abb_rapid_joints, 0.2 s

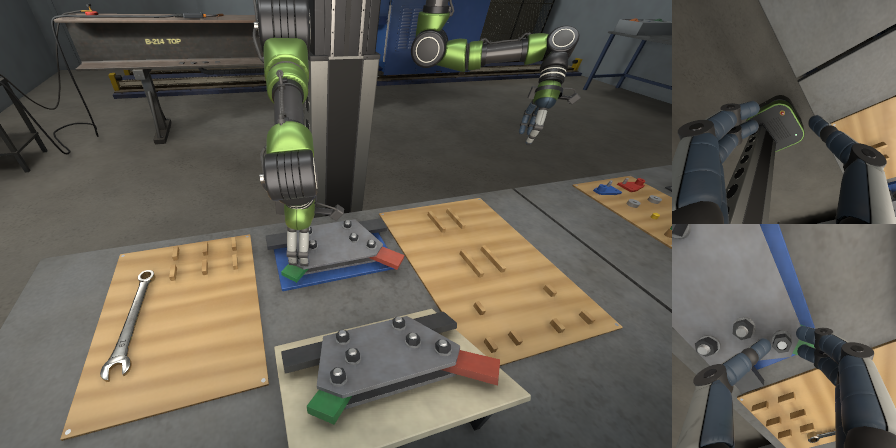R joints 9 34 36 6 -107 10, 566 -289 57, 4 -1 -100, 94 -33 4, 28, tips 0 -23 145, 12 22 146, -12 22 146. L joints 52 -6 108 40 -98 101, 349 452 164, -1 0 -100, 83 -56 -1, 55, tips 0 37 146, 12 -35 146, -12 -36 146. Torso joints 843. Base. Camera 1049 -374 537, -73 24 -63, 29 96 4
T_ROB_R: MoveAbsJ [9.4,33.9,35.7,6.4,-106.7,9.6], vmax, fine, tool0;
T_ROB_R: g_MoveTo 28.1;
T_ROB_R: Set_thumb [0.0,-23.3,145.0];
T_ROB_R: Set_index [11.5,21.7,146.2];
T_ROB_R: Set_middle [-11.5,22.2,146.4];
T_ROB_L: MoveAbsJ [52.3,-5.8,108.2,40.2,-97.6,100.6], vmax, fine, tool0;
T_ROB_L: g_MoveTo 55.0;
T_ROB_L: Set_thumb [0.0,36.6,145.7];
T_ROB_L: Set_index [11.5,-35.0,146.2];
T_ROB_L: Set_middle [-11.5,-36.2,146.4];
Set_torso [842.9];
Set_base [0.0,0.0,0.0];

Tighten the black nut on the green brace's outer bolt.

T_ROB_R: MoveAbsJ [5.2,32.8,37.8,-14.0,-106.1,-21.5], vmax, fine, tool0;
T_ROB_R: g_MoveTo 28.3;
T_ROB_R: Set_thumb [0.0,-23.2,145.0];
T_ROB_R: Set_index [11.5,21.0,146.1];
T_ROB_R: Set_middle [-11.5,21.6,146.7];
T_ROB_L: MoveAbsJ [52.4,-5.8,108.3,40.2,-97.6,100.6], vmax, fine, tool0;
T_ROB_L: g_MoveTo 55.5;
T_ROB_L: Set_index [11.5,-35.3,146.2];
T_ROB_L: Set_middle [-11.5,-36.3,146.4];
